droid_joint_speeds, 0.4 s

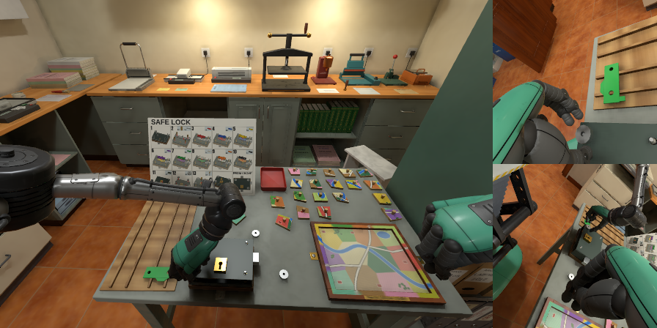R joints 4 58 18 129 107 -102 -49, 296 -260 1082, 0 0 -100, -3 100 0, 0, tips 15 59 118, 22 44 122, 5 40 120, -10 42 57, -21 42 51. L joints 86 33 -109 102 90 -104 -163, 354 170 887, 0 0 -100, 58 -81 0, 35, tips 15 -22 125, 24 -72 125, 6 -72 125, -10 -40 66, -21 -39 59. Torso joints 327. Base. Head 6 34. Camera 110 10 1398, 80 9 -60, 11 -99 -1

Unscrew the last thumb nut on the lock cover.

[0.00, 0.00, 0.00, 0.00, 0.00, 0.00, 0.00, 1.00, 0.000, 0.000, 0.000, 0.000, 0.000, 0.000, 0.000, 0.000, 0.000, 0.000, 0.000, 0.000, 0.000, 0.000, 0.000, -0.03, -0.01, -0.01, -0.03, -0.03, 0.02, -0.01, 0.71, 0.000, -0.015, -0.003, 0.000, 0.005, 0.000, 0.000, 0.008, -0.003, 0.000, -0.001, -0.002, 0.000, 0.000, 0.000, 0.000, 0.000, 0.000, 0.000, 0.00, 0.00]
